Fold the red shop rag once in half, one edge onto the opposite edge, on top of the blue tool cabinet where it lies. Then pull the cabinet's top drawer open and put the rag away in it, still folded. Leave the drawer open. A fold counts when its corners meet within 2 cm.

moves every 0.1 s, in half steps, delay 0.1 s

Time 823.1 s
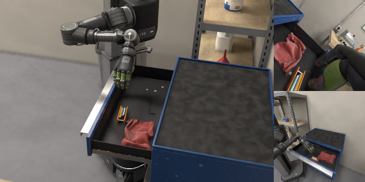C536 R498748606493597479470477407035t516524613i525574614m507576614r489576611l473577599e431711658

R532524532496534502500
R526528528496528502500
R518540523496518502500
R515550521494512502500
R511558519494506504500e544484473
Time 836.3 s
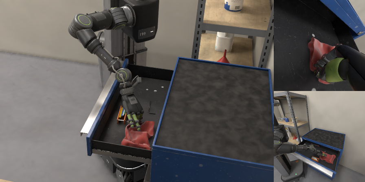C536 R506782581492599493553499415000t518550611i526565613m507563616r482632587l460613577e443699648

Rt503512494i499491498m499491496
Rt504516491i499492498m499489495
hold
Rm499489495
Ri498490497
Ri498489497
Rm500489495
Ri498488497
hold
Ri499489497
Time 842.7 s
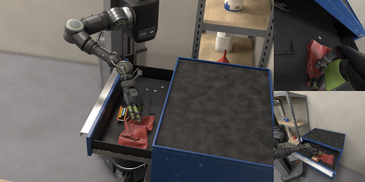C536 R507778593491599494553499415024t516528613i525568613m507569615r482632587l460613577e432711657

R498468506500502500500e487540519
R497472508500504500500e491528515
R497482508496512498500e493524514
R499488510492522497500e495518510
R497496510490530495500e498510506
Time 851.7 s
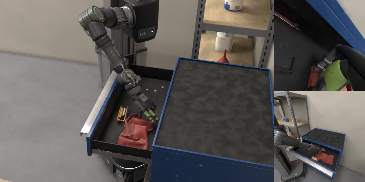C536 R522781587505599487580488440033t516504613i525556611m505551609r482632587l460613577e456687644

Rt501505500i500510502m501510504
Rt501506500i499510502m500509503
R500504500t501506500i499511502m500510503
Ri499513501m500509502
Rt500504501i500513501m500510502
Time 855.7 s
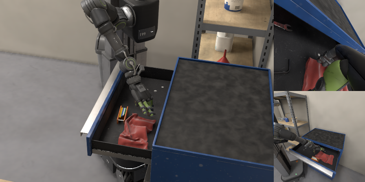C536 R515771592498599490561493421070t516500612i525584613m507588614r482632587l460613577e453676652

R472494530490538493500e426546521
R478498525490540495500e449542513
R483500517492540495500
R485502513492540497500
R487500511492540497500
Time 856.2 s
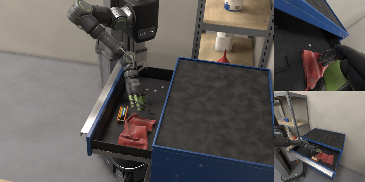C536 R510770597499599483531484406070t516500612i525584613m507588614r482632587l460613577e441686655

R487502513492540497500
R487502511492538497500
R485502511490538497500
R487502511490540497500
R487504511492540495500
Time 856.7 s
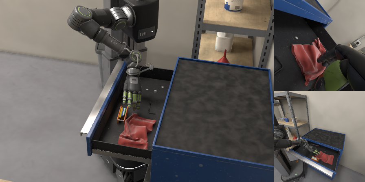C536 R506771599495597477498476403070t516500612i525584613m507588614r482632587l460613577e443691651

R487504509492540495500
R487504509492538497500
R489502511492534497500
R493502510494526498500
R496500506496518500500
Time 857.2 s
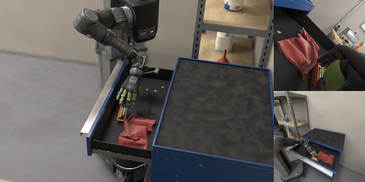C536 R503772602490596473469471409070t516500612i525584613m507588614r482632587l460613577e450691645

R498500502498510500500
hold
hold
hold
R499500510501498508500
R499502518501496514500
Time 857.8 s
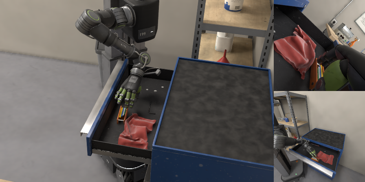C536 R502772602488595473465470411070t516500612i525584613m507588614r482632587l460613577e453691644

R496506530500494524500
R496508536500494530500
R493510542502492536500
R493510544502492536500
R493510542502492536500
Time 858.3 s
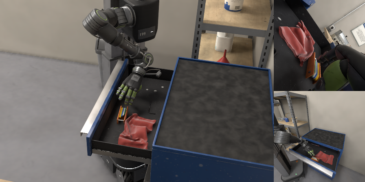C536 R500774610467590472479464409070t516500612i525584613m507588614r482632587l460613577e463689640

R493510540502494532500e569492487
R496508530502494526500e563488492
R496506522501496518500e548488497
R497502512e524494500
hold
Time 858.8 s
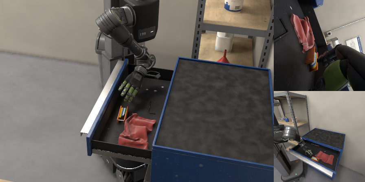C536 R498776617451582471490462408070t516500612i525584613m507588614r482632587l460613577e476687638

hold
hold
hold
Rt502490499i500490501m500510500
Rt501495501i502490501m499514499
Rt500505501i502490500m499514498
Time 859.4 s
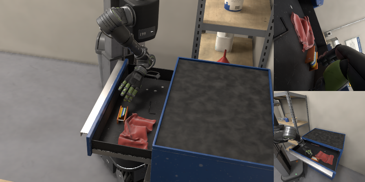C536 R498776617451582471490462408076t517494612i526578614m507595614r482632587l460613577e476687638

Rt498517503i501491500m498514497
Rt498517502i499489499m499514496
Rt499514501i499489498m499514495
Rt500507500i499490498m500513494
Ri499494499m500513494
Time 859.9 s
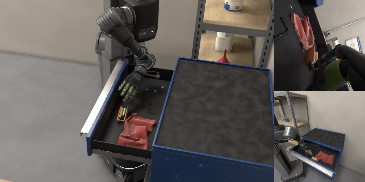C536 R498776617451582471490462408059t515513614i526561612m505616609r482632587l460613577e476687638

Rt500503500i499496499m500513493
Rt501503500i499498500m500512492
Rt501504500i500499500m500512491
Rt501504499m500510491
Rm500508493
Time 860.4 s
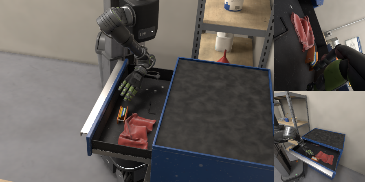C536 R498776617451582471490462408063t516518614i525559612m505634597r482632587l460613577e476687638

R502496496502502498500m500505495
R505492486506504494500t500501500m500503497
R506486474511506487500t500501500m500502498
R506482464515508481500t499500500
R509482459518508477500t500498500
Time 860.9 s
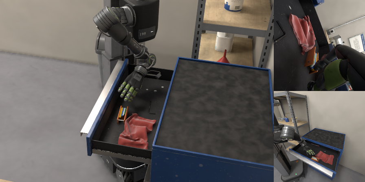C536 R499774612457588479484469406064t516520613i525559612m505640591r482632587l460613577e469684640

R509488457518508477500t500497500
R509494457518508477500t500497500
R505502458517508479500t499497500
R505506458517508479500e463518507
R503508458517508481500e470522504
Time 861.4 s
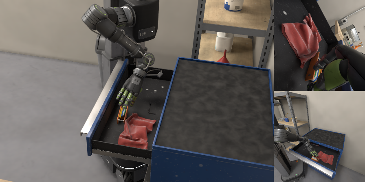C536 R501774602473596495473488404067t515516613i525559612m505640591r482632587l460613577e458685644

R503508462515508481500t500498500
R502506470511506485500
R503504482507504490500
R503500492t500499500
R502498498500500498500
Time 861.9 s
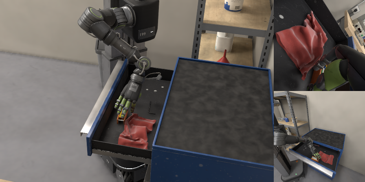C536 R502775595483598505468500405069t515514613i525559612m505640591r482632587l460613577e455688644

Rt500499500
hold
R500500502
R502506504
R502514504
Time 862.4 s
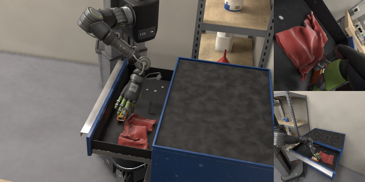C536 R502776595484599505468500405070t515514613i525559612m505640591r482632587l460613577e455688644

R502518504
R500518502t500499500
R500516502
R500516502
R502516502
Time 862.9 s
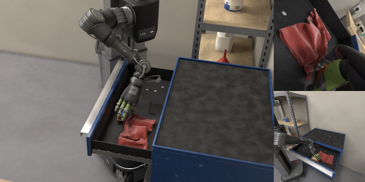C536 R502780596484599505468500405070t515513613i525559612m505640591r482632587l460613577e457690643

R502516502
R502510502
hold
Rt499493500
Rt500493500
hold
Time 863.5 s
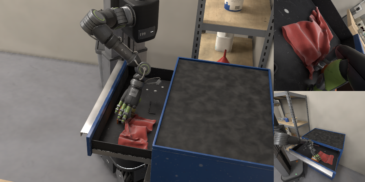C536 R502782596484599505468500405072t514512613i525558612m505640591r482632587l460613577e458690642

Rt512487499i499497499
Rt515487498
Rt516495500
Rt505500501i500497499
Rt499515503i500497499
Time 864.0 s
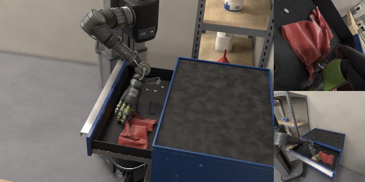C536 R502782596484599505469500405084t527498612i524555611m505640591r482632587l460613577e458690642

R500502502500500502500t499530503
R500502502t500530502
Rt501530501
Rt502530499
Rt503530497
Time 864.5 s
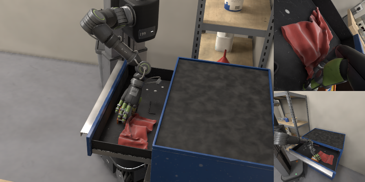C536 R502781596484599506469501405062t525518616i524553610m505640591r482632587l460613577e458690642

Rt503530495
Rt504529493
Rt503529490
Rt503527488
Rt502521491
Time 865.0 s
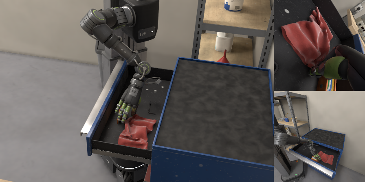C536 R502782596484599505469500405036t528546613i525556611m505640591r482632587l460613577e458690642

Rt501509496i499496498
Rt500504498i499495498
R500502500t500502499i499494498
R498496500t499500500
R498488500t500502499
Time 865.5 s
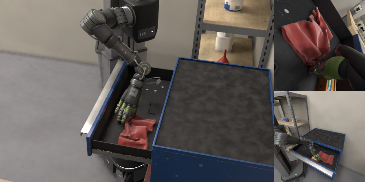C536 R502782596484599505469500405036t529546613i524558611m505640591r482632587l460613577e458690642

R498482500t500506497l500500499
R498478500500500500500t500508497
R498478498t500510496
R498480498t500511496l500501500
Rt500510496
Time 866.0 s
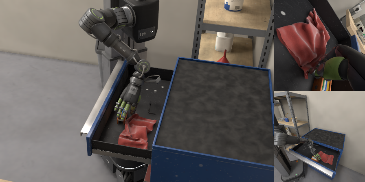C536 R501778595483598505469500405037t529546613i524556611m505640591r482632587l460613576e456689644

R502494502
Rt500508497l500499501
Rl500500499
Rl500500499
R502496498500496498500l500500499
